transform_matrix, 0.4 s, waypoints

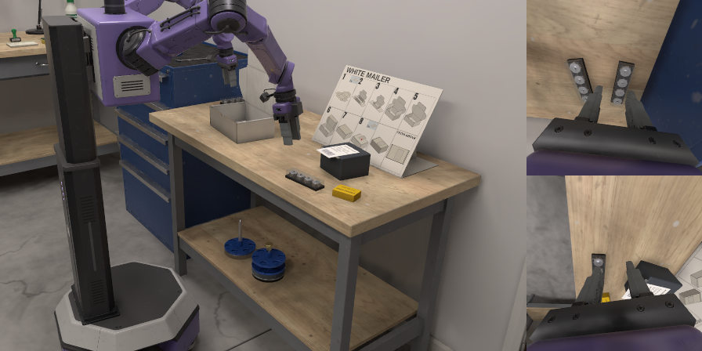R 488 -350 110, 14 -14 -98, 85 52 5, 42. L 614 412 103, 16 1 -99, -11 99 -1, 42. Base. Camera -316 -1701 670, 42 81 -40, 89 -45 2
right matrix: -0.503 0.853 0.141 0.488 0.842 0.520 -0.143 -0.350 -0.195 0.047 -0.980 0.110; gripper: 0.042
left matrix: -0.981 -0.114 0.158 0.614 -0.114 0.993 0.010 0.412 -0.158 -0.009 -0.987 0.103; gripper: 0.042
base: 0.000 0.000 0.000

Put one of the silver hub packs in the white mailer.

right matrix: -0.250 0.967 0.039 0.474 0.958 0.253 -0.132 -0.433 -0.138 0.004 -0.990 0.103
left matrix: -0.980 -0.123 0.153 0.632 -0.122 0.992 0.017 0.435 -0.154 -0.002 -0.988 0.101
